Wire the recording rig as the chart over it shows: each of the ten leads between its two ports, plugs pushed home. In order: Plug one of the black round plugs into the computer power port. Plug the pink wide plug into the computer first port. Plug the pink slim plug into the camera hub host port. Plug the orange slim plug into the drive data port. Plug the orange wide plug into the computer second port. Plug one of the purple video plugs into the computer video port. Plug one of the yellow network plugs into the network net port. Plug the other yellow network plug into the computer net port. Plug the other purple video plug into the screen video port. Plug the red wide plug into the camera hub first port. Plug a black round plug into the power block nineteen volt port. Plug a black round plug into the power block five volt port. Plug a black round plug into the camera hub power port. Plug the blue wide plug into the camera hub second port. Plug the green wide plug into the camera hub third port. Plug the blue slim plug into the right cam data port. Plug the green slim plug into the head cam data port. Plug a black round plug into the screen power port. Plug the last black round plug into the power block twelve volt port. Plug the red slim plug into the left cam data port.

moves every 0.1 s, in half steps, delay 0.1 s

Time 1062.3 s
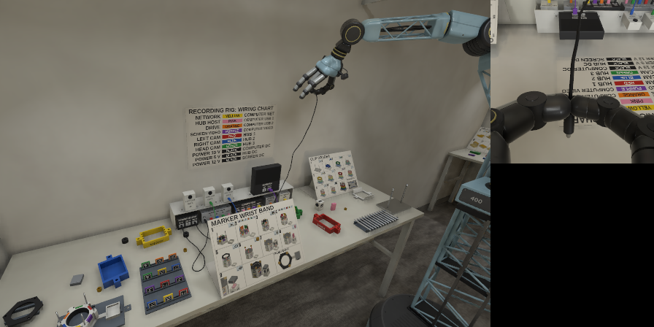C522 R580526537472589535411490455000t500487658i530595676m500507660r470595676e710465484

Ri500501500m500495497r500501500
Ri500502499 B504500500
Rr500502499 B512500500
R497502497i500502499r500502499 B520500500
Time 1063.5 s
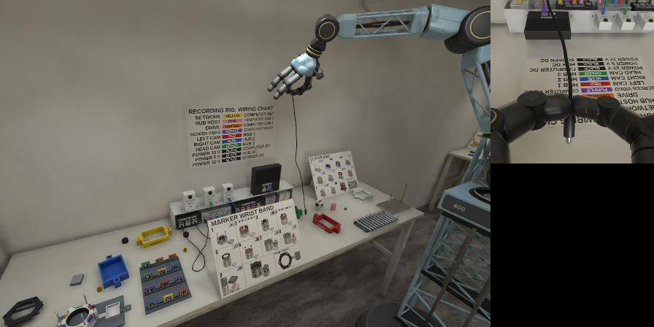C522 R546526519471589534412489454000t500487658i530597675m500507660r470597675e680465468

B569500501
B571500501
B573500502
B573500502
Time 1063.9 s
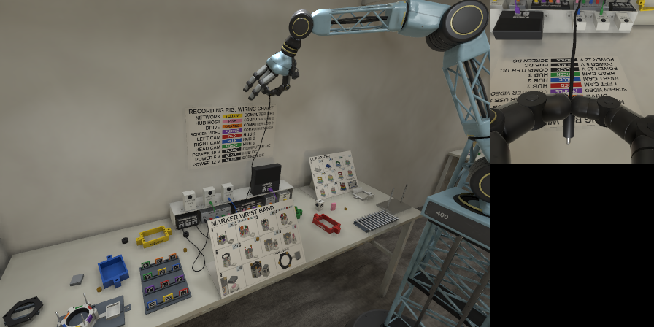C522 R519526505471589534412489454000t500487658i530597675m500507660r470597675e654465455

B573500501
B572500501
B569500501
B566500502
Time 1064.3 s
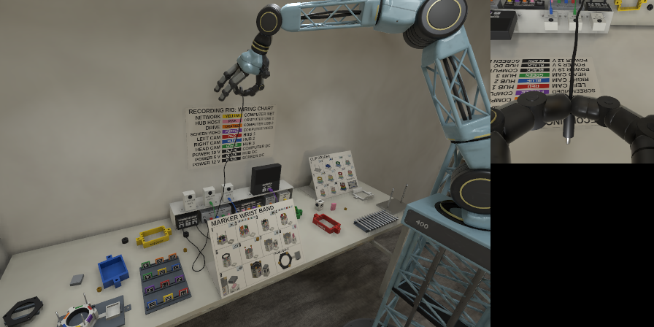C522 R494526492471589534412489454000t500487658i530597675m500507660r470597675e626465441

B563500501
B559500501
B553500501
B548500501
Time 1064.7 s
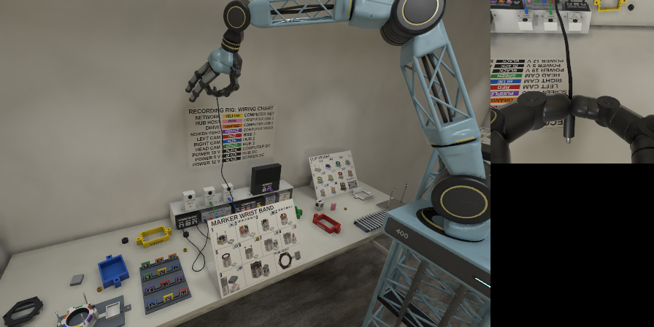C522 R467526478471589534412490453000t500487658i530597675m500507660r470597675e602465428

B542500501
B535500501
B527500501
B520500500
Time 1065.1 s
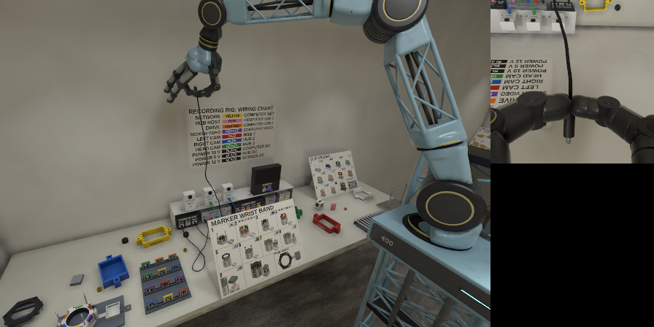C522 R453526470471589534412490453000t500487658i530597675m500507660r470597675e585465419

B513500500
hold
hold
hold
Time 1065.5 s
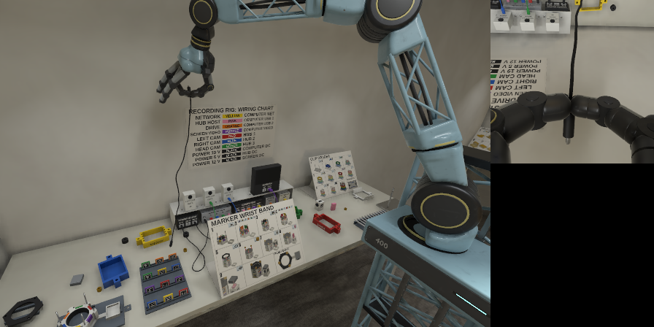C522 R447526467471589534412490453000t500487658i530597675m500507660r470597675e580465417

hold
hold
hold
hold
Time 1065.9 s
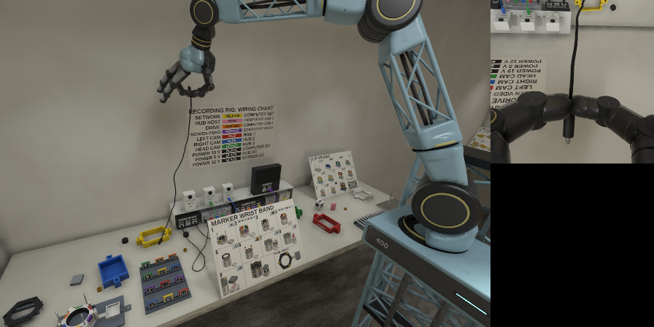C522 R447526467471589534412490453000t500487658i530597675m500507660r470597675e580465417

hold
hold
hold
R489504532
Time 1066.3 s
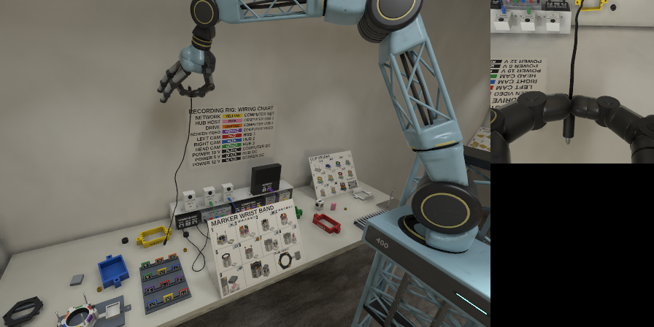C522 R448526468471589534412490453000t500487658i530597675m500507660r470597675e580465417

R478508565500502500500
R474516576m500494497
R475518568500502500500
R483520552
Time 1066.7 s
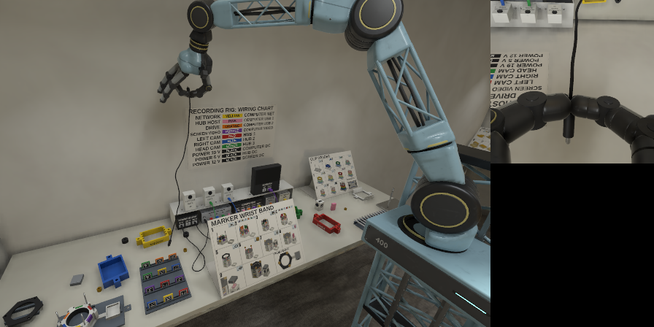C522 R443529480472590534412490454000t500487658i530597675m500507660r470597675e575469422

R487530540t500505498i500499501m500493496r500499500
R492544529t500504498i500498501m500494496r500498501
R496554518i500499500m500494497r500499500
R505562505
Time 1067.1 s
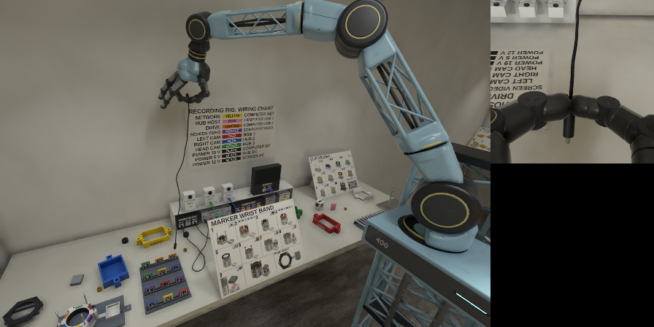C522 R440536488472590534412490454000t500487658i530596676m500507660r470596676e570474427

R516566501r500501500e515496507
R534568503t500505498m500493496e527488506
R550568507t500504498i500499501m500494496r500499501e536480502
R565570510m500492496
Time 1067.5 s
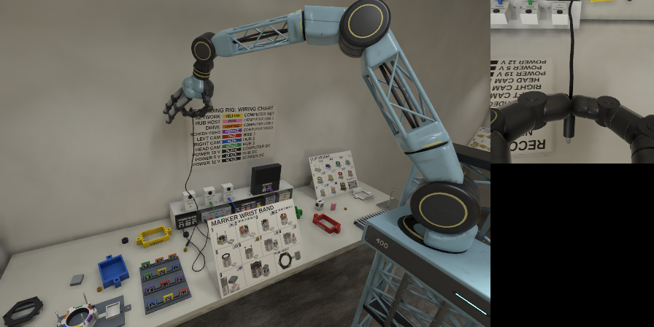C522 R445551489472589535412490454000t500487658i530596675m500507660r470597676e573473429

R573572512t500505497m500491495
R576572516t500506496m500490494
R575570520t500507496m500489493
R573572524m500488493
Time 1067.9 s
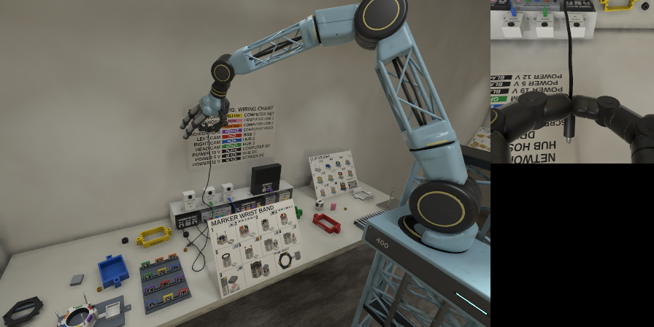C522 R461566492471589535412489454000t500487658i530595676m500507660r470595676e581468428

R570574527i500499500m500490494r500499500
R571576530t500504498m500493496
R569574529m500494497e521500519
R571574533i500501500m500493496r500501500e517504524
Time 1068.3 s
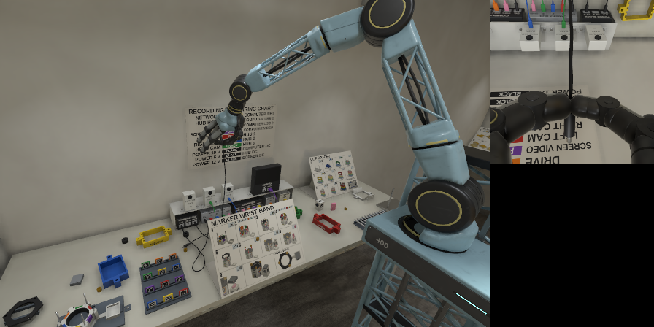C522 R476583498471589535412489454000t500487658i530594676m500507661r470594676e587466429

R568574535i500502499m500494497r500502499e513506525
R566574537i500502499r500502499
R563572538i500502499r500502499
R565572540
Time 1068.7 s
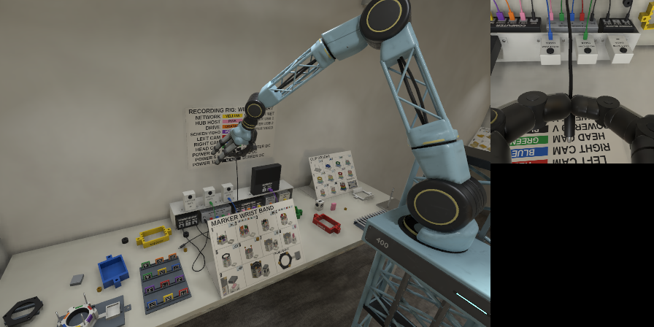C522 R490599506471589535412489454000t500487658i530596676m500507661r470596676e590468434

R566572545
R564574544
R566574545500502500500
R568574537
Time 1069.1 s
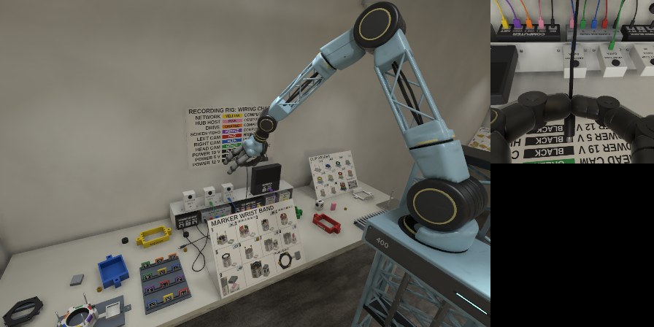C522 R504615516471589534412489454000t500487658i530597675m500507661r470597675e590471441

R567572531i500501500
R570574525
R570574525498500498500
R565576530495500493500
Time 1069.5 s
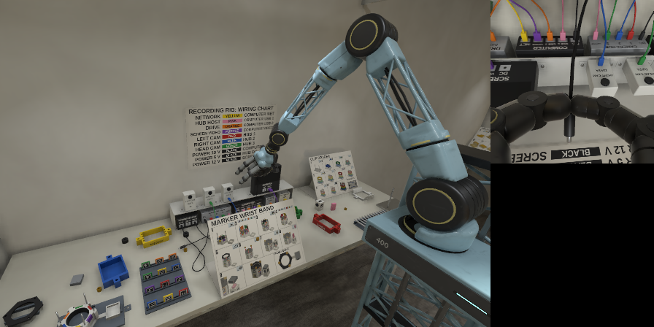C522 R519631522472590534411489455000t500487658i530598675m500507661r470597675e589476449

R559574541490500490500
R550572554485498485500i500499500m500493496
R543570565481498482500e547578598
R538570571478500479500i500499500e524586587
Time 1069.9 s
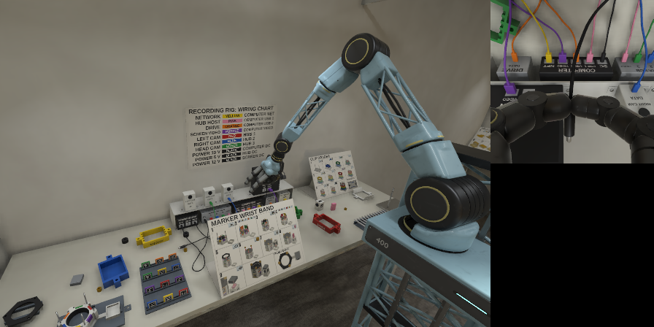C522 R531647532480594526411494455000t500487658i530597675m500507661r470597675e595487464

R534572573476500479500t500505497i500499500m500492495r500499500e502592576
R532570572480502479500t500506496m500490494r500498501e488594567
R527568565483502482500t500507496i500499501e486594558
R518564551486502487500m500488493
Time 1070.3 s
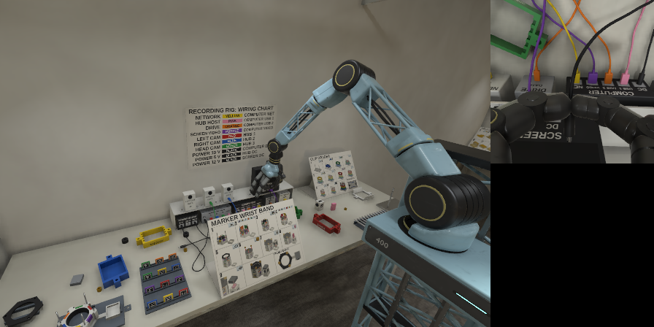C522 R538662547495599510410501456000t500487658i530596675m500507661r470596676e597506482

R511560537492500490500t500508495
R503552525497500495500i500499500
R497542514500500498500m500488492
R497522503
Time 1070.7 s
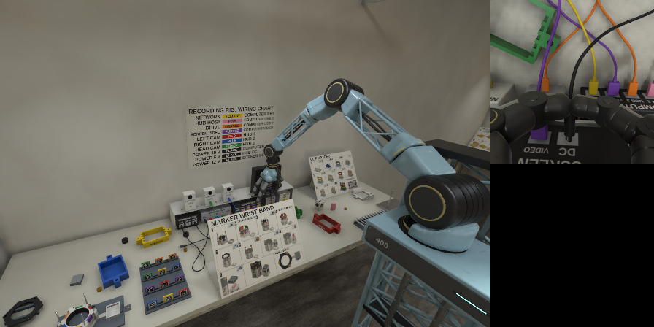C522 R540673554501600504410503456000t500488658i530595676m500507661r470595676e595523490

R498506500
hold
hold
hold
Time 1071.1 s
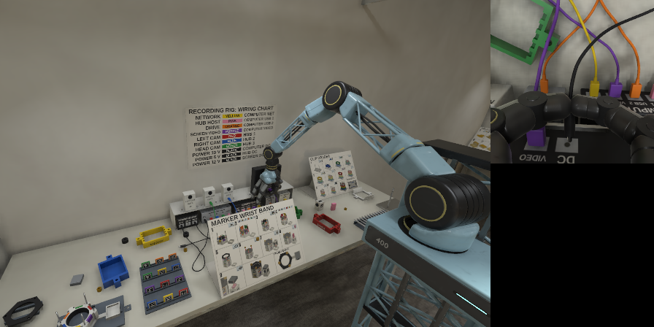C522 R540676555502600505410503456000t500488658i530595676m500507661r470595676e593525491

hold
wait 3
R502502500502496490500
R505506503504492482500
R503508505507490479500
